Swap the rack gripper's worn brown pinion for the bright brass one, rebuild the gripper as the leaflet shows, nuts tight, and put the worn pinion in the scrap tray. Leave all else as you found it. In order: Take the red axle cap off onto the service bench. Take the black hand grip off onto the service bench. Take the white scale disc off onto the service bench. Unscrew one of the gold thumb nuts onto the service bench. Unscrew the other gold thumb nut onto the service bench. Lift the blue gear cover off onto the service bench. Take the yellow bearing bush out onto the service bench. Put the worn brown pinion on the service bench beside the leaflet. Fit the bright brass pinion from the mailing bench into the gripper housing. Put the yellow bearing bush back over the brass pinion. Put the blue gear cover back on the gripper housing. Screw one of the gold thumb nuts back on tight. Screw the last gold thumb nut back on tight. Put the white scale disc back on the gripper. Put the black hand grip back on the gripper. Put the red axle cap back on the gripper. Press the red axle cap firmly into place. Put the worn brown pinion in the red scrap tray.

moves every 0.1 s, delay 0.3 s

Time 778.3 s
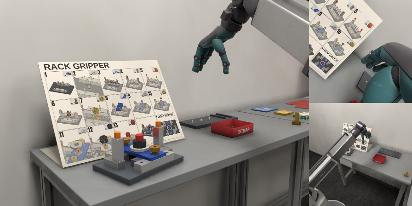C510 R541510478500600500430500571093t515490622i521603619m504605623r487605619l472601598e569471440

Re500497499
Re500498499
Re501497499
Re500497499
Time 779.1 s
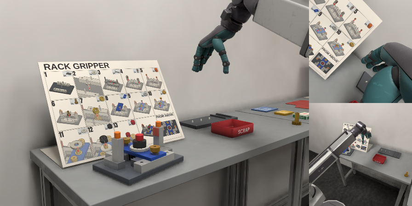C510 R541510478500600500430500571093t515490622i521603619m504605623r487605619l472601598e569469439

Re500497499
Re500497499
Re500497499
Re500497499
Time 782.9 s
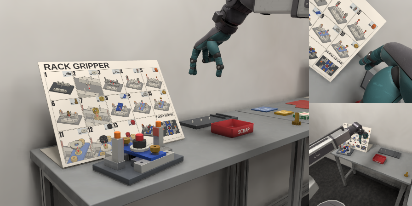C510 R535512472500600500437500578083t515499622i523596621m506596623r492532578l481532571e565465432

R461515465500516500500t500507500i500489500m500489500
R462515465500516500500t500506500i500489500m501489500
R463514466500516500500t500505500i500490500m501495500
R462513466499516500500t500506500i500496500m500496500
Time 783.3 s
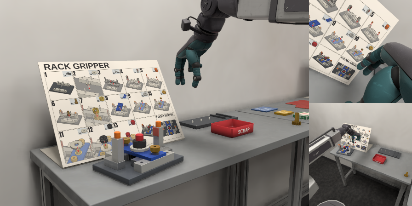C510 R519519458500600500457500590057t515511622i523584623m506582623r492532578l481532571e550470415

R462514467499516500500t500506500i500497500
R462515467499516500500t501510498i500493499m499491498r500499498l501500498
R462515469500515500500t500496500i500499500m500499500r500500499l501500500
R467514473500513500500t500497500
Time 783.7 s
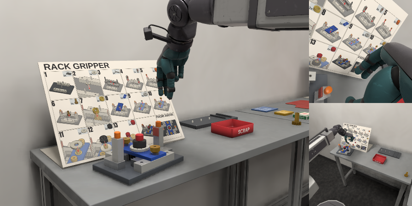C510 R504525443500600500479500598041t515518622i523574623m506574623r492532578l481532571e532475400

R475511479499511500500t499499501r500500501
R485507487499507500500
hold
R499500500
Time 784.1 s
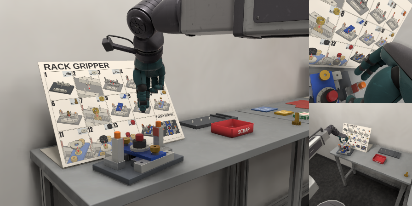C510 R489530430500600501500499600038t515519622i523572623m506572623r492531578l482532571e514480388

hold
R500500501
hold
hold
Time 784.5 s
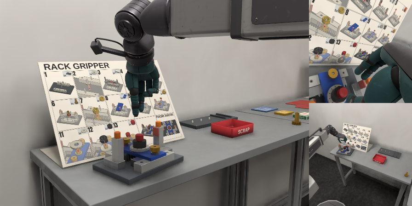C510 R486532428500600500504500600036t515522622i523573623m506573623r492531579l482532571e509482385

R500501502
hold
R500500502
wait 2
R501505501500510500500
R502510502500522500500
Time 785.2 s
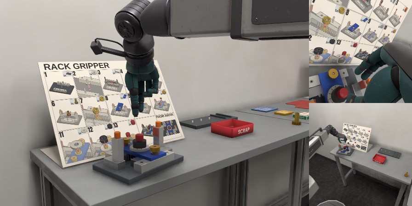C510 R486532428500600500504500600036t515522622i523573623m506573623r492531579l482532571e509482386

R503516502500533500500
R503519502500539500500
R503518502500537500500
R502513502500528500500
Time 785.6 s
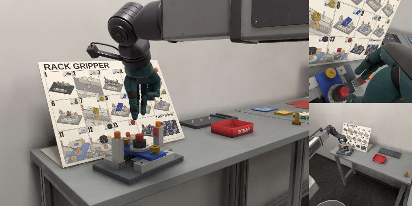C510 R487534428500600500525500597036t515522622i523573623m506573623r492531579l482532571e506483386

R502507502500516499500
R501503501499506499500
hold
hold
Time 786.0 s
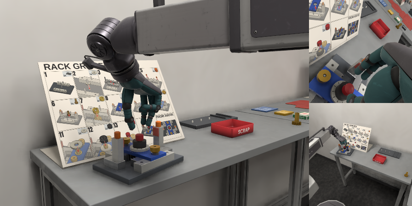C510 R488541428499600501565500576036t515522622i523573623m506573623r492531579l482532571e494489391

R500508501
R500516501
R500518501
R500513501
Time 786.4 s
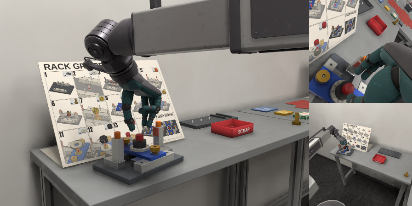C510 R488542428500600500567500574036t515522622i523573623m506573623r492531579l482532571e493490392

R501507501
hold
hold
hold
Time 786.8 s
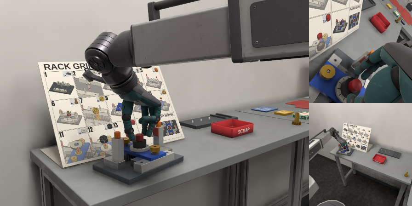C510 R488548428500600500567500574036t515522622i523573623m506573623r492531579l482532571e493495392

hold
R499500501t500503500i500498500m500498500
Rt500507500i500495500m500495500
Rm500495500
Rt500506500i500495500m500495500
Rt500505500i500495500m500495500
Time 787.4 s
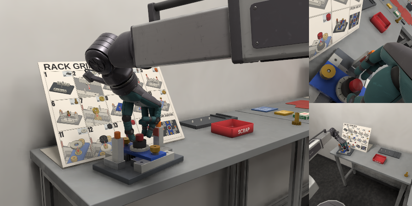C510 R488548428500600500567500574035t515523622i523573623m506572623r492531579l482532571e493495392

Rt500505500i500495500m500495500
Rt500503500i500494500m500495500
Rt500500499i500494499m500495500
Rm500495500
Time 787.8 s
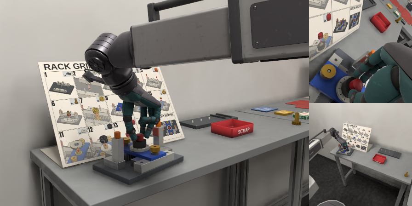C510 R488548428500600500567500574020t515530623i523565623m506565623r492531579l482532571e493495392

Rt501508498i500498500m500497499r500500499
Rt502520493i499494498m500493496r500499496l501500497
Rt503529488i498488497m499488494l502499496
Rt503529486i498486496m499486493r500499496
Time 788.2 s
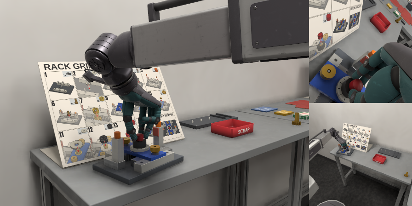C510 R488548429500600500567500574016t515530622i524561623m506561624r492531579l482532571e493495392

R501499501t503528487r500499496l502499496
Rr500499496l501499496
Rt502525489i497489497m500488494r500499496l501499496
Rt503527487i497488496m499486493r500499496l501499496
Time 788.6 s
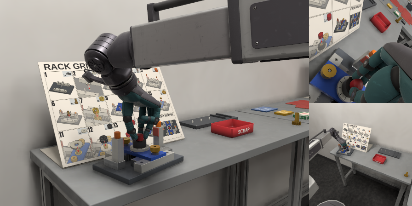C510 R488548428500600500567500574012t516534622i524560622m506561623r492530575l483531567e492496392

Rt502524489i498489497m499488494r500499496l501500496
R501498501t501521491i499491497m499490495r500499496
Rt502523490i498489497m500489495r500499496
R500498501t502526488i497487496m500487494r500500496l500501498
R500497501t502527487
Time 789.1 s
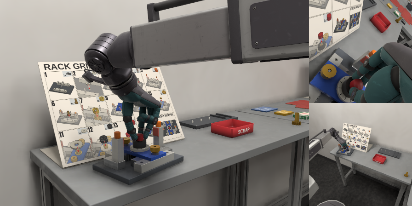C510 R488548428500600500567500574012t516533622i524560622m505560622r492529570l484530561e493496392

R501495501r500500497
R501494501m500486493r499500497l500500499
R500495501
R501496501t501519492i499491497m500490495
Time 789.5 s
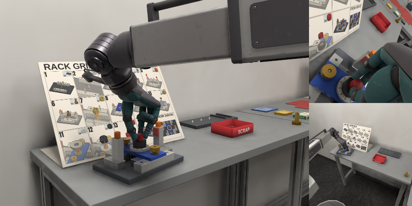C510 R487548428500600500567500574012t515534622i523560622m505561623r492528566l483531557e492495392

R501494501t501518493
R501492501
R500491500i498491498
R500493500
